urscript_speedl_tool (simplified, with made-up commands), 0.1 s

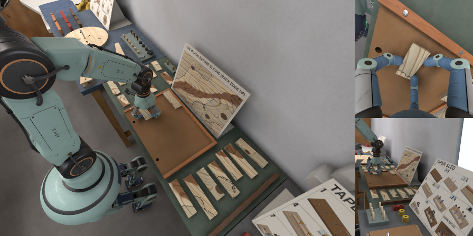R -148 673 459, -4 100 -2, 82 4 57, 45, tips 0 -33 135, 25 15 134, -25 15 134. Base. Camera 693, 0 84 54, 100 0 0

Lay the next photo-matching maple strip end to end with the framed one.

speedl(in_tool([-0.010, 0.000, -0.014, 0.00, 0.00, 0.00]), a=5)
rq_move(204)
set_thumb([0.000, 0.000, 0.000])
set_index([0.000, 0.000, 0.000])
set_middle([0.000, 0.000, 0.000])
set_base([0.000, 0.000, 0.00])
